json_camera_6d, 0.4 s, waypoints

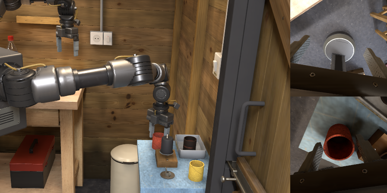R 58 176 1559, -5 94 33, 74 26 -62, 67. L -377 -219 1759, -5 94 33, 78 24 -57, 110. Camera 730, 5 -94 -33
{"right": {"position": [0.058, 0.176, 1.559], "rotation": [0.668, -0.212, 0.713, 0.742, 0.258, -0.618], "gripper": 0.067}, "left": {"position": [-0.377, -0.219, 1.759], "rotation": [0.620, -0.231, 0.750, 0.783, 0.243, -0.572], "gripper": 0.110}}

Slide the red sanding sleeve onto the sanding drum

{"right": {"position": [0.058, 0.176, 1.559], "rotation": [0.668, -0.213, 0.713, 0.742, 0.257, -0.619], "gripper": 0.062}, "left": {"position": [-0.377, -0.219, 1.759], "rotation": [0.620, -0.231, 0.750, 0.783, 0.243, -0.573], "gripper": 0.110}}
